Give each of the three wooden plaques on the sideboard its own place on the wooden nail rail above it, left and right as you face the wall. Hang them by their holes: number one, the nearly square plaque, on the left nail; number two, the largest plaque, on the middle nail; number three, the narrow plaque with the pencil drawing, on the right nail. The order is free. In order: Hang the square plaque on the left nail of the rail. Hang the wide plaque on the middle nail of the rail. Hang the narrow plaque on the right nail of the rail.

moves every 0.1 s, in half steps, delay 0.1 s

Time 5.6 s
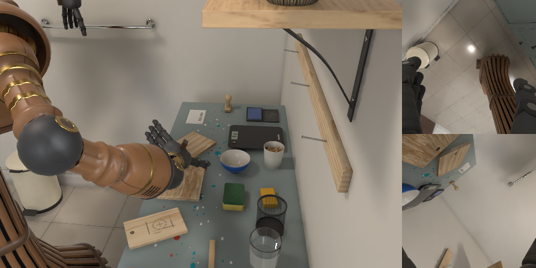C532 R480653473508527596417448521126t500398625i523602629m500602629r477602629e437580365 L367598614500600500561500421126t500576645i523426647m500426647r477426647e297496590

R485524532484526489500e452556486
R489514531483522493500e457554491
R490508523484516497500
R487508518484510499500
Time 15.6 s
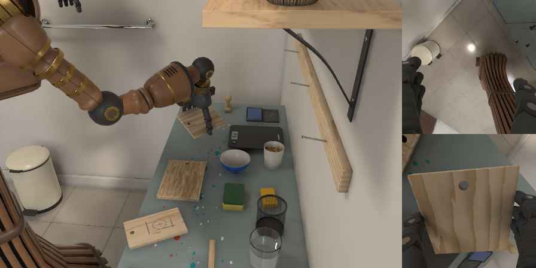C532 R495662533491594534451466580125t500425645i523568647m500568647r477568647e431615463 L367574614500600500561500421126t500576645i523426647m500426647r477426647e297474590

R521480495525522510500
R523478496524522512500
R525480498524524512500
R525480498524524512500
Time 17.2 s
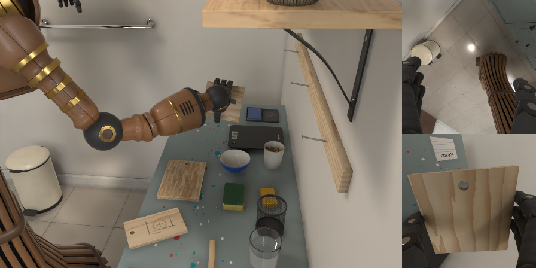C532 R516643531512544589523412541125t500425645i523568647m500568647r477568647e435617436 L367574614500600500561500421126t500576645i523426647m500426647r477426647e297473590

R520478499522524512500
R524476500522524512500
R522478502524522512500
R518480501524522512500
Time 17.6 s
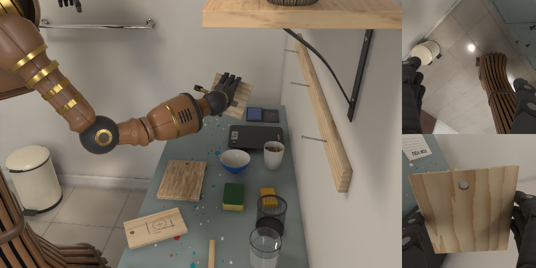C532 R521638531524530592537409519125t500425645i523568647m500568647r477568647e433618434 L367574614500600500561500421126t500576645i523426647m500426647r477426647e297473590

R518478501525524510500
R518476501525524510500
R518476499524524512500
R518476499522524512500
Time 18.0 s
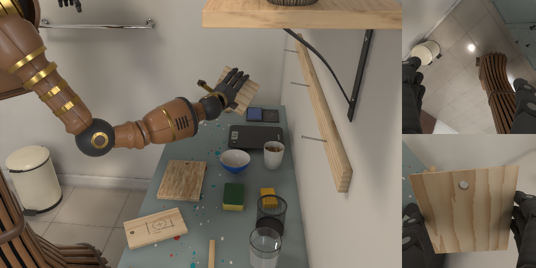C532 R525633531539515591546412495125t500425645i523568647m500568647r477568647e430620434 L367574614500600500561500421126t500576645i523426647m500426647r477426647e297473590

R516474499522524512500
R516474499522526512500
R516476501521526510500
R516476501521526510500
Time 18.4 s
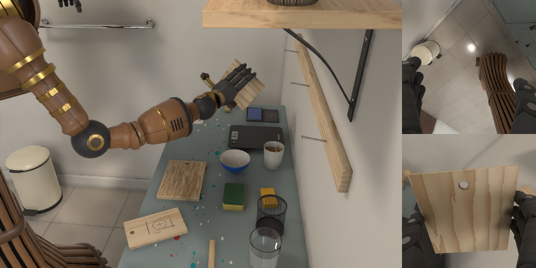C532 R530627531555505584551419472125t500425645i523568647m500568647r477568647e426622436 L367574614500600500561500421126t500576645i523426647m500426647r477426647e297473590

R518478501523526510500
R518480501523528508500
R518480501521528508500
R516480503521526508500
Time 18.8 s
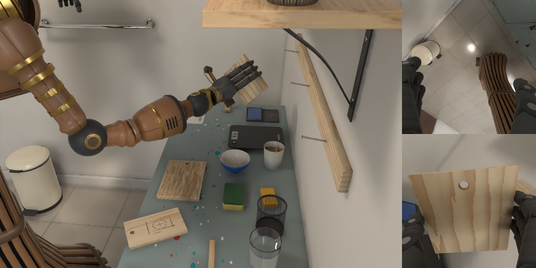C532 R534623531571496571548429449125t500425645i523568647m500568647r477568647e422623441 L367574614500600500561500421126t500576645i523426647m500426647r477426647e297473590

R518478503521526508500
R518482501521528510500
R518480503521528510500
R518480503521526508500
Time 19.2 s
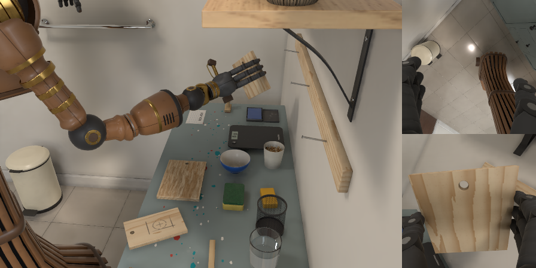C532 R538619531582492556541440431125t500425645i523568647m500568647r477568647e421623447 L367574614500600500561500421126t500576645i523426647m500426647r477426647e297473590

R518482503521526508500
R516482503521526510500
R516480503521526510500
R516480501521526510500
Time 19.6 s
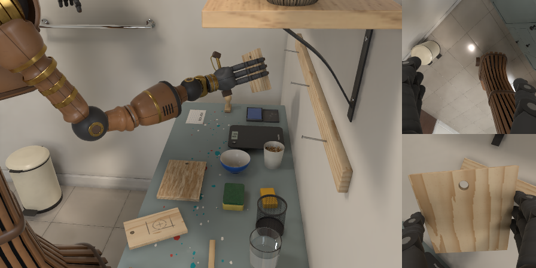C532 R543615531593490535528457414125t500425645i523568647m500568647r477568647e420622459 L367574614500600500561500421126t500576645i523426647m500426647r477426647e297473590

R518480501521524510500
R520482501521524510500
R520486501520524511500
R520488499522524512500
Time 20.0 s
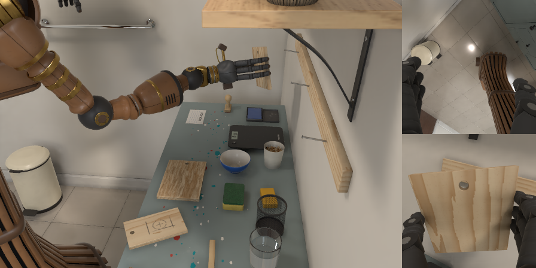C532 R547611531598492518515471406125t500425645i523568647m500568647r477568647e422619466 L367574614500600500561500421126t500576645i523426647m500426647r477426647e297473590

R520486499522522512500
R518484499522522512500
R516486499522520512500
R516488499520518511500
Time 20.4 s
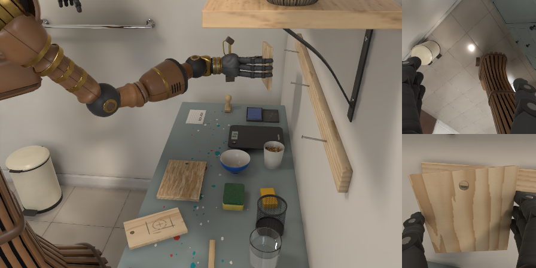C532 R551609530600499501500489401125t500425645i523568647m500568647r477568647e426613475 L367574614500600500561500421126t500576645i523426647m500426647r477426647e297473590

R523490498516514511500
R529494499513510508500
R531498497507506505500
R527502496t500524507
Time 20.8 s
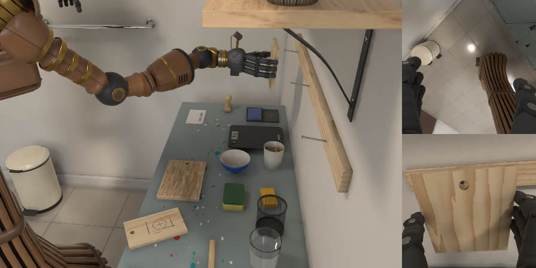C532 R557608530599506491491500400125t500425645i523568647m500568647r477568647e432607480 L367574614500600500561500421126t500576645i523426647m500426647r477426647e297473590

R517502497
hold
hold
hold
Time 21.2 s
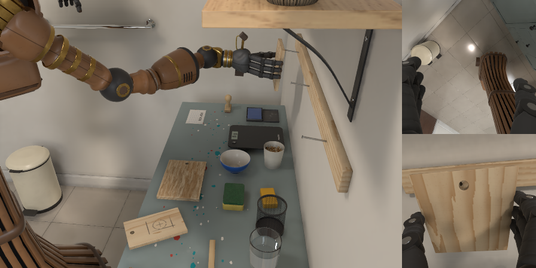C532 R560608529599507491491500400125t500425645i523567647m500568647r477568647e436604480 L367574614500600500561500421126t500576645i523426647m500426647r477426647e297473590

hold
R500498502
R501498506
R501498508
R499498508
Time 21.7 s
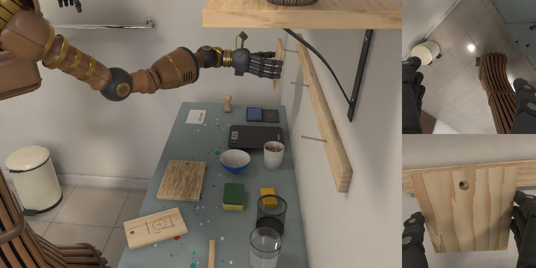C532 R560608530599507491491500400125t500425645i523567647m500568647r477568647e436603481 L367574614500600500561500421126t500576645i523426647m500426647r477426647e297473590

R499498504
hold
hold
R502498498
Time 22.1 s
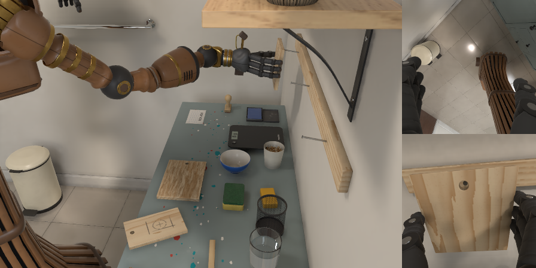C532 R560608531599507491491500400125t500425645i523567647m500568647r477568647e436602482 L367574614500600500561500421126t500576645i523426647m500426647r477426647e297473590

R505500497
R507500497
R509502497
R510502500
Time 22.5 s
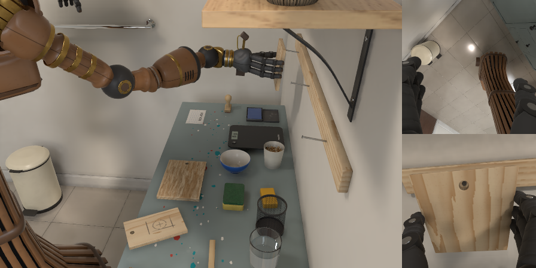C532 R561609531599507491491500400125t500425645i523567647m500568647r477568647e437602482 L367574614500600500561500421126t500576645i523426647m500426647r477426647e297473590

R512500500
R516498501
R520498499
R523500496500502500500t500523506r500486503
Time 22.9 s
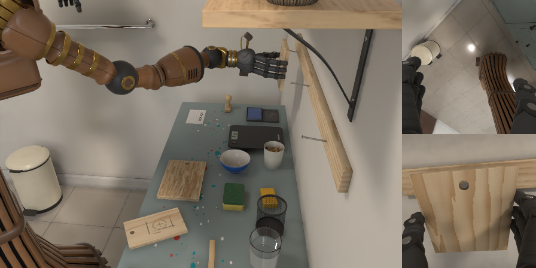C532 R565609531599507491491500400125t500425645i523567647m500568647r477568647e441598482 L367574614500600500561500421126t500576645i523426647m500426647r477426647e297473590

R527502496500504500500
R529504497500504500500
R527504496500504500500
R517504497
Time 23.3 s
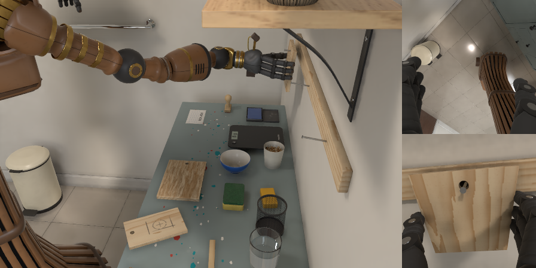C532 R571610530599507488488500401125t500425645i523567647m500568647r477568647e446591484 L367574614500600500561500421126t500576645i523426647m500426647r477426647e297473590

R509502497
hold
hold
hold
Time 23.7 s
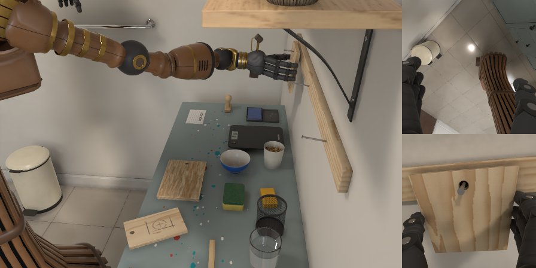C532 R573611529599507488488500401125t500425645i523567647m500568647r477568647e449586486 L367574614500600500561500421126t500576645i523426647m500426647r477426647e297473590

R500500500t500511504i500493502m500493502r500493502
Rt500499500i500500501m500500501r500500501
Rt500499499i500502500m500502500r500502500
Rt500498499i500503500m500503500r500503500
Rt500497498i500504500m500504500r500504500
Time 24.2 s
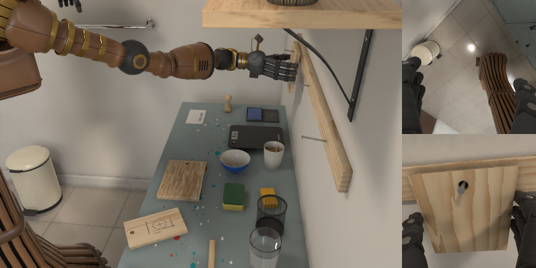C532 R573611529599507488488500401126t500423644i523569648m500569647r477569647e449585486 L367574614500600500561500421126t500576645i523426647m500426647r477426647e297473590

Rt500492495i500510496m500510496r500510496
Rt500489492i500514492m500514492r500514492
Rt500492495
Ri500508495m500508495r500508495
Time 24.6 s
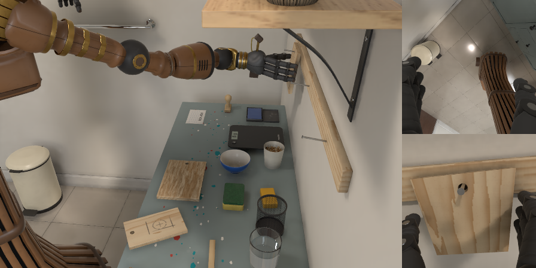C532 R573611529599507488488500401126t500417641i523577645m500578645r477578644e449585486 L367574614500600500561500421126t500576645i523426647m500426647r477426647e297473590

hold
Ri500502499m500502499
hold
hold
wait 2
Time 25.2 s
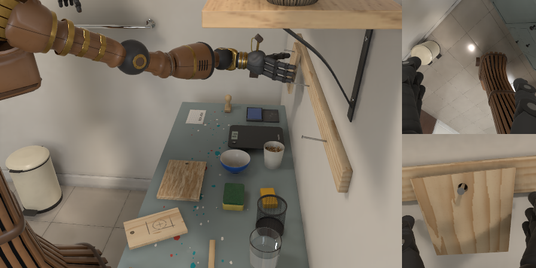C532 R573611529599507488488500401126t500412638i523585640m500586639r477585640e449585486 L367574614500600500561500421126t500576645i523426647m500426647r477426647e297473590

hold
R486498502500502500500t500495496i500505496m500505496r500506496
R471498503
R459504505497494495500
R455512503496486487500r500502498
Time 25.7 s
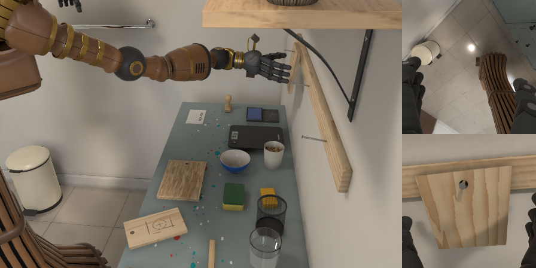C532 R568611530599506489489499401126t500409635i523590636m500590636r477590636e444594484 L367574614500600500561500421126t500576645i523426647m500426647r477426647e297473590

R464524498495480483500
R476532498491474480500i500501500
R479538494491470482500
R475542492490468488500
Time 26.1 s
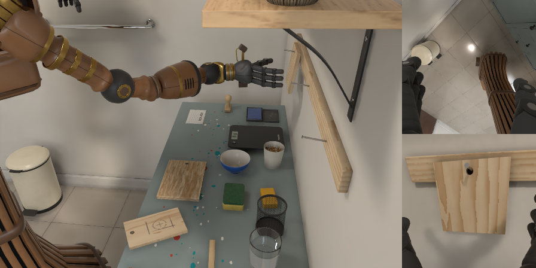C532 R561617531600493507507494400126t500408634i523591636m500591636r477591635e436607475 L367574614500600500561500421126t500576645i523426647m500426647r477426647e297473590

R476538488490466496500
R478534486490466500500
R476532484488466502500
R475534482487466504500
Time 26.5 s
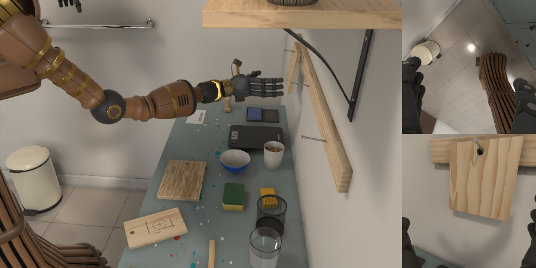C532 R556626529594495532531486406126t500408634i523591636m500591636r477591635e431616462 L367574614500600500561500421126t500576645i523426647m500426647r477426647e297473590

R475532480487466506500
R475530478487468508500
R473526477487468508500
R471524477486468510500
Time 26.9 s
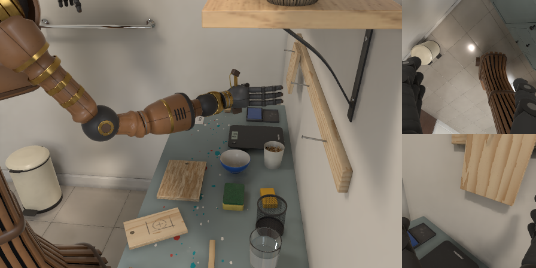C532 R551632525585503552551480417126t500408634i523591636m500591636r477591635e429619451 L367574614500600500561500421126t500576645i523426647m500426647r477426647e297473590

R471520479484470510500
R471518477484472510500
R471518477484472512500
R469520477484472514500
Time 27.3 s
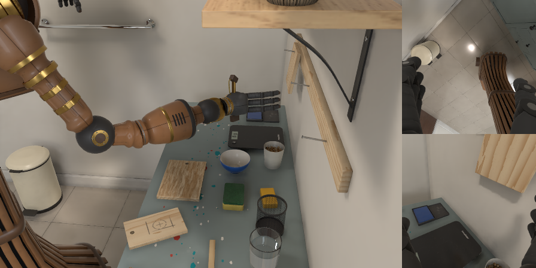C532 R544638521571516569570476433126t500408634i523591636m500591636r477591635e429620438 L367574614500600500561500421126t500576645i523426647m500426647r477426647e297473590

R465520476482472513500
R461520477482474513500
R457520477479478515500
R453522478475482516500
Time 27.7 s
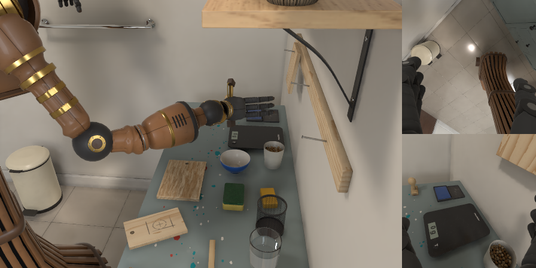C532 R534643515552535578585476454126t500408634i523591636m500591636r477591635e430618426 L367574614500600500561500421126t500576645i523426647m500426647r477426647e297473590

R451522480471484515500
R451522480471486514500
R451520480471490514500
R449518477469492515500
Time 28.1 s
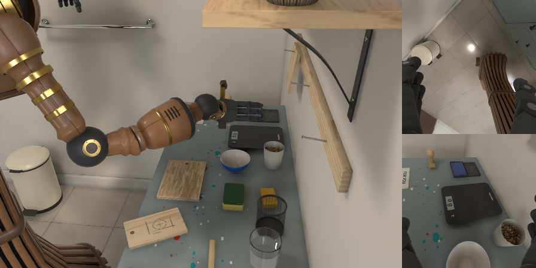C532 R523649511540557572592478467126t500408634i523591636m500591636r477591635e428618421 L367574614500600500561500421126t500576645i523426647m500426647r477426647e297473590

R449518477469494515500
R447522477469494515500
R445524479469494515500
R445524479467496515500
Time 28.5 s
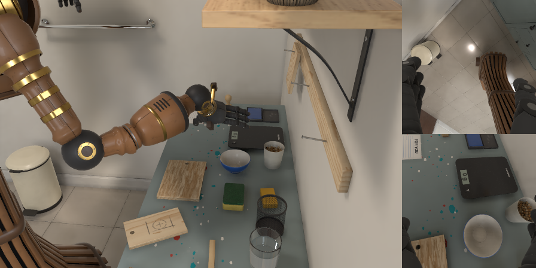C532 R512653506530574560595481475126t500408634i523591636m500591636r477591635e427619420 L367574614500600500561500421126t500576645i523426647m500426647r477426647e297473590

R443526478467496515500
R443526478469496515500
R444526483469498515500
R444524485467498515500
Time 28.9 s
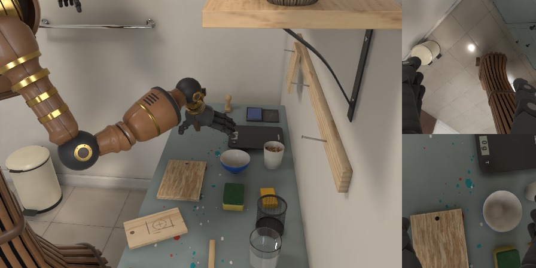C532 R500660501520589541597487481126t500408634i523591636m500591636r477591635e423622423 L367574614500600500561500421126t500576645i523426647m500426647r477426647e297473590

R445526487467496515500
R449532488469496515500
R457530489469498515500
R463526488471498514500
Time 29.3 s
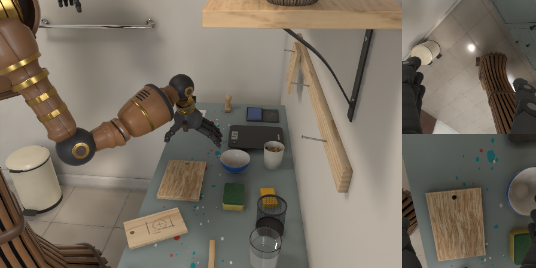C532 R487667497508598517599495486126t500408634i523591636m500591636r477591635e416625435 L367574614500600500561500421126t500576645i523426647m500426647r477426647e297473590

R471522489474498512500
R477524492478500509500
R485528495487500506500
R492530497493500503500
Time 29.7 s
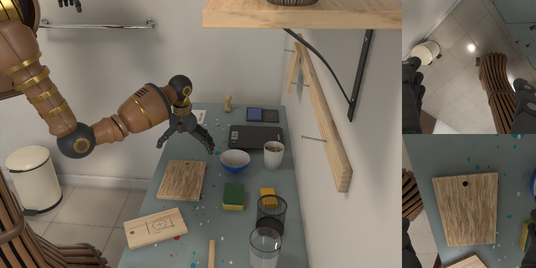C532 R482673495501600501599500487126t500408634i523591636m500591636r477591635e414626442 L367574614500600500561500421126t500576645i523426647m500426647r477426647e297473590

R498518498
hold
hold
hold
R497518493
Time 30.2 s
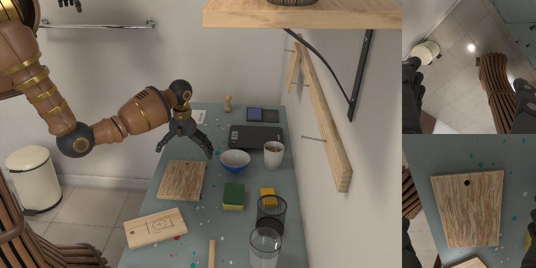C532 R481675494500600500599500487126t500408634i523591636m500591636r477591635e413626443 L367574614500600500561500421126t500576645i523426647m500426647r477426647e297473590

R492536487
R490552484498500498500
R494558487
R497552493
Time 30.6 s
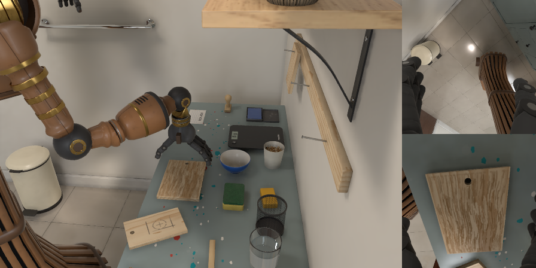C532 R480684492501600500599499487126t500408634i523591636m500591636r477591635e410627441 L367574614500600500561500421126t500576645i523426647m500426647r477426647e297473590

R500540498
R500526500
R500514500
hold
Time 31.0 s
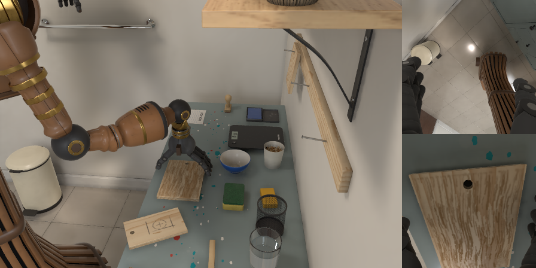C532 R480692491501600500599499487126t500408634i523591636m500591636r477591635e410627441 L367574614500600500561500421126t500576645i523426647m500426647r477426647e297473590

hold
R500500500
hold
Rt500505504i500494504m500497503r500496503
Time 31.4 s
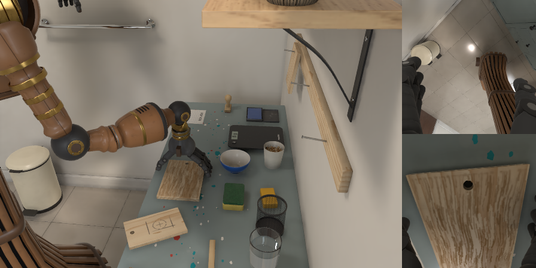C532 R480693491501600500599499487126t500408634i523591636m500591636r477591635e410627441 L367574614500600500561500421126t500576645i523426647m500426647r477426647e297473590

R500498498t500506504m500496503
Rt500506504i500493504m500496503r500496503
R498498498t500506504i500494504m500494504r500496503
Rr500496503
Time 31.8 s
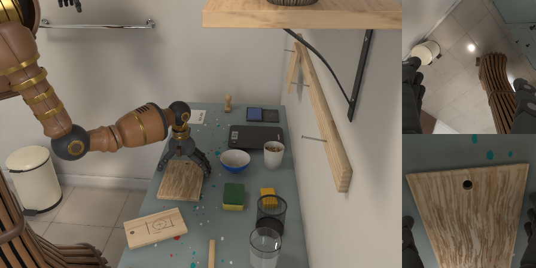C532 R480692491501600500599499487126t500413637i523585640m500587638r477587638e410627441 L367574614500600500561500421126t500576645i523426647m500426647r477426647e297473590

Rt500504503i500496503m500496503r500496503
Rt500505503i500496503m500496503r500495503
Rt500505503i500495503m500495503r500495503
Rt500505503i500495503m500495503r500495503
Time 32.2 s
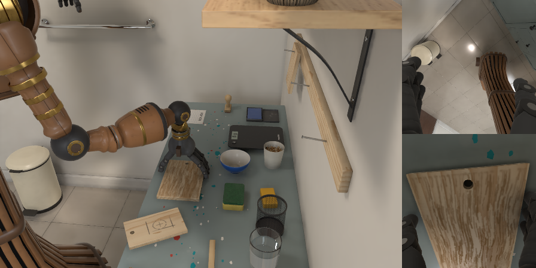C532 R480692491501600500599499487126t500418641i523580643m500581643r477582642e410627441 L367574614500600500561500421126t500576645i523426647m500426647r477426647e297473590

Ri500499500m500494503
Rt500504502i500499500m500495503r500496503
Rm500499500r500496503
Rt500503502m500501500r500495503
